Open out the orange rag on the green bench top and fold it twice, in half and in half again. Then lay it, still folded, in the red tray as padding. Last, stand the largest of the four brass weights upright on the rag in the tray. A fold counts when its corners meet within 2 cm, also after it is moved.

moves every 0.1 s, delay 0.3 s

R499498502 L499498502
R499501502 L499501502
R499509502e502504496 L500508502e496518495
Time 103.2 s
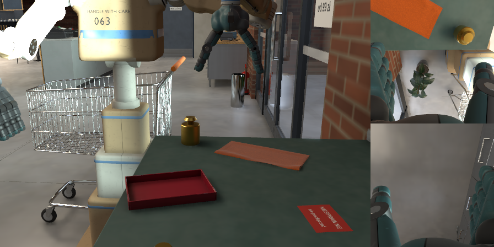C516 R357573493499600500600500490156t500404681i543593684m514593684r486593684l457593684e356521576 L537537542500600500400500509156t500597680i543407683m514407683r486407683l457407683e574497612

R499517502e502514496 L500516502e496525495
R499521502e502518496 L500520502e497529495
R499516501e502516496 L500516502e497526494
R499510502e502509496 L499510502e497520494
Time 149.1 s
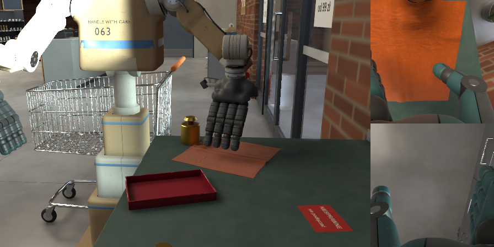C516 R357583493499600500600501490156t500404681i543593684m514593684r486593684l457593684e356532576 L541590524503600508548492587102t500515680i543387674m514387674r486387674l457387674e547542600

L500505501
L500502501
L500500501499500500500
hold
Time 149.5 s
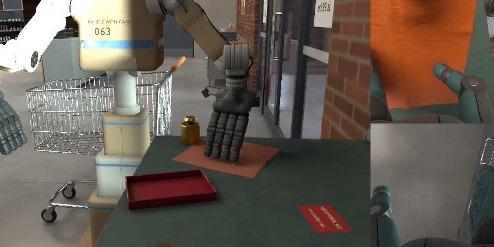C516 R357583493499600500600501490156t500404681i543593684m514593684r486593684l457593684e356531576 L542595523504600509550490586102t500515680i543387674m514387674r486387674l457387674e544544599

hold
L501499503500499500500
L503499505500497500500
L507500509500494500500
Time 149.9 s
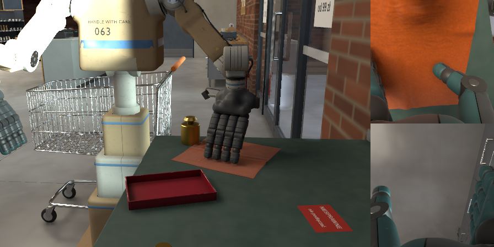C516 R357583493499600500600501490156t500404681i543593684m514593684r486593684l457593684e356531576 L542596522504600508550491586102t500515680i543387674m514387674r486387674l457387674e544544600

L510500512500492500500
L512500515500490500500
L514499516500489500500
L514499516500489500500
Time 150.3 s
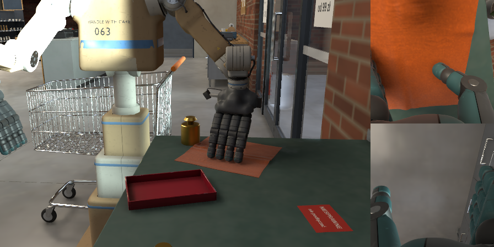C516 R357583493499600500600501490156t500404681i543593684m514593684r486593684l457593684e357531576 L545596525504600508543491590101t500514680i543387674m514387674r486387674l457387674e547543603

L514500516500489500500
L514499516501489500500
L514499516501489500500
L513500515500489500500
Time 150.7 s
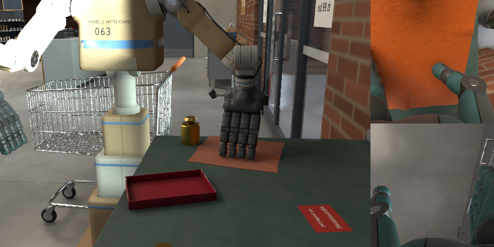C516 R357583493499600500600501490156t500404681i543593684m514593684r486593684l457593684e356531576 L550596530503600508530491595101t500513680i543387674m514387674r486387674l457387674e552541607

L512499515500490500500
L509499511501493500500
L506499508501495500500
hold
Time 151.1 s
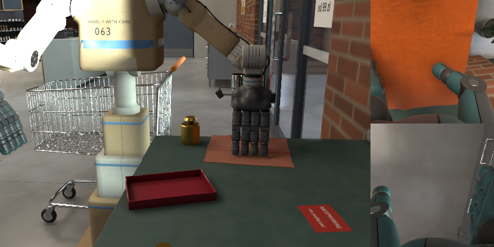C516 R357583493499600500600501490156t500404681i543593684m514593684r486593684l457593684e356531576 L556596536501600508515492599101t500513680i543387674m514387674r486387674l457387674e558538613

hold
hold
L500495502
L499491503500500500500
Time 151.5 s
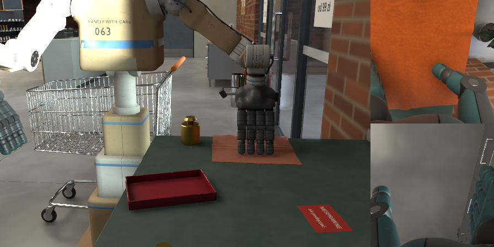C516 R357583493499600500600501490156t500404681i543593684m514593684r486593684l457593684e356531576 L558596538501600509509491599101t500514680i543387674m514387674r486387674l457387674e561535616

L494487507498500500500
L487485514496500500500
L479488522493500501500
L473492528491500501500
L470495532490499501500
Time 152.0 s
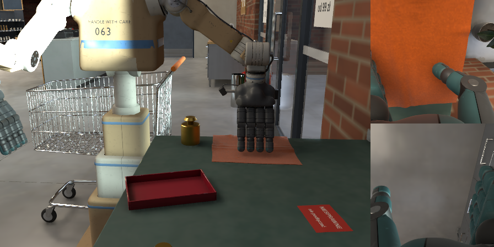C516 R358583493499600500600501490156t500404681i543593684m514593684r486593684l457593684e356531576 L557593539501600508509492599101t500514680i543387674m514387674r486387674l457387674e563534618

L469496533489499502500
L470497531490500502500
L473497528491500502500
L479498521493500502500
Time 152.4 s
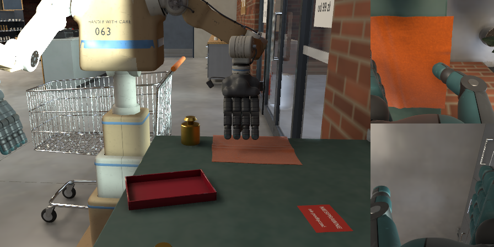C516 R357583493499600500600501490156t500404681i543593684m514593684r486593684l457593684e356531576 L545590551501600493508507599101t500514680i543387674m514387674r486387674l457387674e573523638

L486498514496500502500
L493498507
L498498503
L500498501500501500500
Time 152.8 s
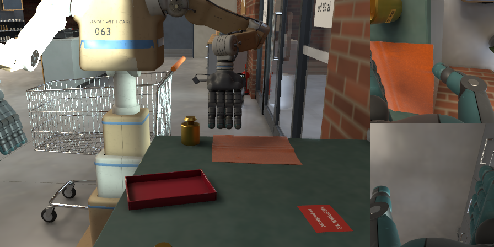C516 R357583493499600500600501490156t500404681i543593684m514593684r486593684l457593684e356531576 L536590561499598481508519598101t500514680i543387674m514387674r486387674l457387674e575516647

hold
L500498502
L500499502
L500505501
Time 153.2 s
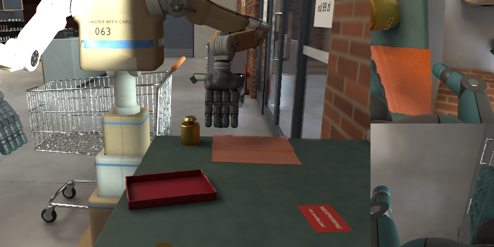C516 R358583493499600500600501490156t500404681i543593684m514593684r486593684l457593684e357531576 L534590562498598479509521597101t500514680i543387674m514387674r486387674l457387674e576515648

L500511500499499500500
L499518500498499500500
L499521500497500500500
L499520498
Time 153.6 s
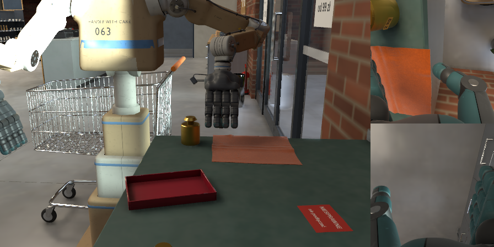C516 R357583493499600500600501490156t500404681i543593684m514593684r486593684l457593684e356531576 L534591562498598479509521597101t500514680i543387674m514387674r486387674l457387674e575517649

L499516496
L499510493
L499502490
L499496493
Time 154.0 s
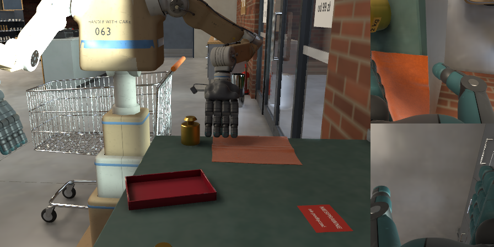C516 R357583493499600500600501490156t500404681i543593684m514593684r486593684l457593684e356531576 L534601561497597477508523597101t500514680i543387674m514387674r486387674l457387674e566533654

L499491497
L499488500501500499500
L499486500502500499500
L499485499502500500500
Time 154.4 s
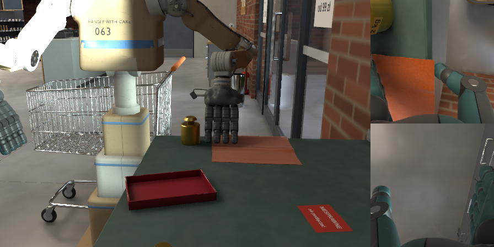C516 R357583493499600500600501490156t500404681i543593684m514593684r486593684l457593684e357531576 L534603557498597477508523597101t500514680i543387674m514387674r486387674l457387674e565536651

L500485498502500500500
L499488497503500500500
L499490495503500500500
L499492494
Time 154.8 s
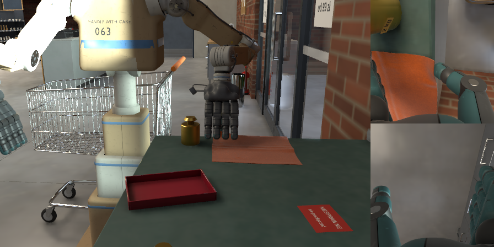C516 R357583493499600500600501490156t500404681i543593684m514593684r486593684l457593684e357531576 L534598557498598479508521597101t500514680i543387674m514387674r486387674l457387674e567533648

L499494494501500500500
hold
hold
L500498501
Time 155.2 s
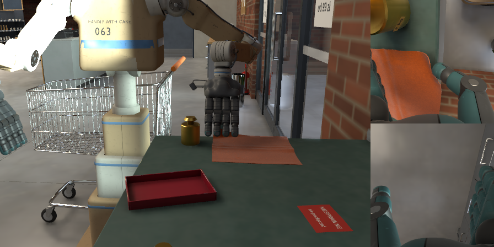C516 R357583493499600500600501490156t500404681i543593684m514593684r486593684l457593684e357531576 L533594554498598483508518598101t500514680i543387674m514387674r486387674l457387674e567532643

hold
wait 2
L500498501
L500498500
hold
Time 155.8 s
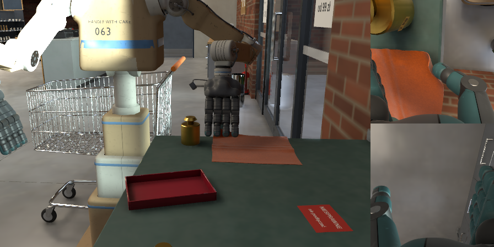C516 R357583493499600500600501490156t500404681i543593684m514593684r486593684l457593684e357531576 L533594553498599483508517598101t500514680i543387674m514387674r486387674l457387674e567533641

L500498501
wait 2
Li500502500m500502500r500502500l500502500
Li500511506m500511506r500511506l500511506
Li500507503m500507503r500507503l500507503
Li500517508m500517508r500517508l500517508
Li500517508m500517508r500517508l500517508
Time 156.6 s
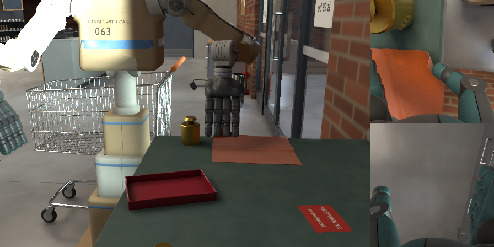C516 R357583493499600500600501490156t500404681i543593684m514593684r486593684l457593684e357531576 L534594553498599483508517598098t500514680i543390675m514390675r486390675l457390675e567533641

Li500517507m500517507r500517507l500517507
Li500517506m500517506r500517506l500517506
Li500518505m500518505r500518505l500518505
Li500518505m500518505r500518505l500518505
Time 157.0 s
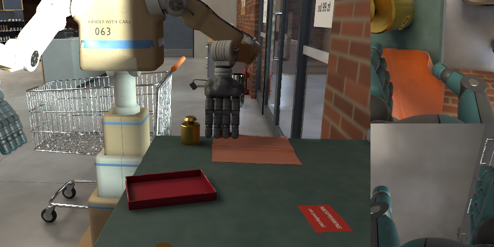C516 R357583493499600500600501490156t500404681i543593684m514593684r486593684l457593684e357531576 L534594553498599483508517598080t500514680i543408684m514408684r486408684l457408684e567533641

Li500518504m500518504r500518504l500518504
Li500518503m500518503r500518503l500518503
Li500518502m500518502r500518502l500518502
Li500494497m500494497r500494497l500494497
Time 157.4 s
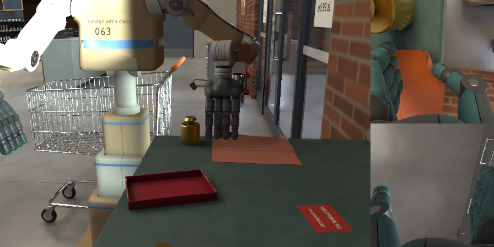C516 R357583493499600500600501490156t500404681i543593684m514593684r486593684l457593684e357531576 L534594553498599483508517598062t500514680i543426689m514426689r486426689l457426689e567533641

Li500505499m500505499r500505499l500505499
Li500518500m500518500r500518500l500518500
Li500518501m500518501r500518501l500518501
Li500518500m500518500r500518500l500518500
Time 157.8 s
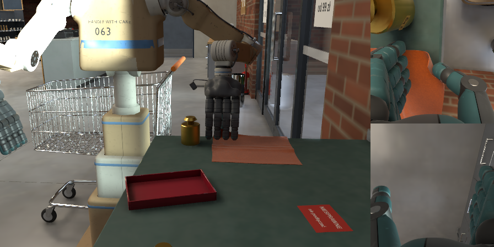C516 R357583493499600500600501490156t500404681i543593684m514593684r486593684l457593684e357531576 L534594553498599483508517598052t500514680i543436690m514436690r486436690l457436690e567533641

Li500518498m500518498r500518498l500518498
Li500518498m500518498r500518498l500518498
Li500517497m500517497r500517497l500517497
Li500517496m500517496r500517496l500517496
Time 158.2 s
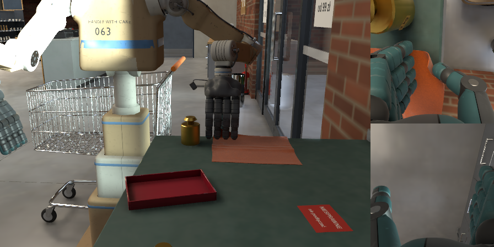C516 R357583493499600500600501490156t500404681i543593684m514593684r486593684l457593684e357531576 L534594553498599483508517598032t500514680i543456691m514456691r486456691l457456691e567533641

Li500517496m500517496r500517496l500517496
Li500517495m500517495r500517495l500517495
Li500516494m500516494r500516494l500516494
Li500512495m500512495r500512495l500512495
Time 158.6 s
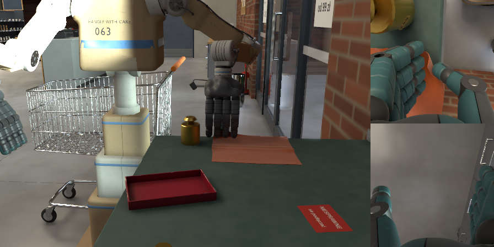C516 R357583493499600500600501490156t500404681i543593684m514593684r486593684l457593684e357531576 L534594553498599483508517598008t500514680i543480687m514480687r486480687l457480687e567533641

Li500509495m500509495r500509495l500509495
Lt500486493i500507495m500507495r500507495l500507495
hold
Li500507495m500507495r500507495l500507495
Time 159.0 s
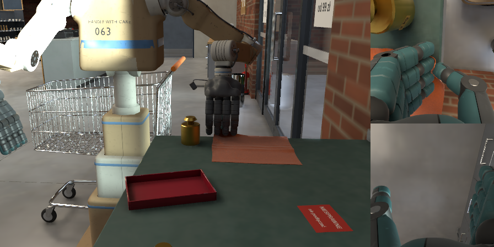C516 R357583493499600500600501490156t500404681i543593684m514593684r486593684l457593684e357531576 L534594553498599483508517598000t500515680i543494682m514494682r486494682l457494682e567533641

Li500508495m500508495r500508495l500508495
Li500508495m500508495r500508495l500508495
Li500509495m500509495r500509495l500509495
Li500509494m500509494r500509494l500509494
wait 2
Li500509494m500509494r500509494l500509494
Li500510494m500510494r500510494l500510494
hold
Li500510494m500510494r500510494l500510494
hold
L499495499
L499492495
L499487491501500499500i500510494m500510494r500510494l500510494
L499484488
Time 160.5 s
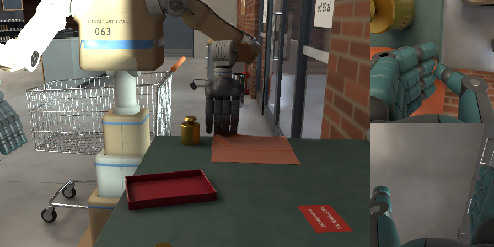C516 R357583493499600500600501490156t500404681i543593684m514593684r486593684l457593684e357531576 L534594553498599483508517598000t500514679i543495678m514495678r486495678l457495678e567533641

L498482485502500500500
L498482482
L497483479502500500500
L496485477502500499500
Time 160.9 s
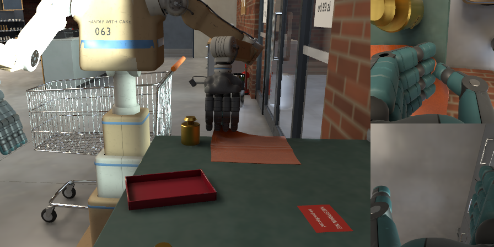C516 R357583493499600500600501490156t500404681i543593684m514593684r486593684l457593684e356531576 L533589548499599484508516598000t500514679i543495678m514495678r486495678l457496678e567533633

L495485475502500499500
L495486473502500499500
L496488473502500499500
L496492474502500499500
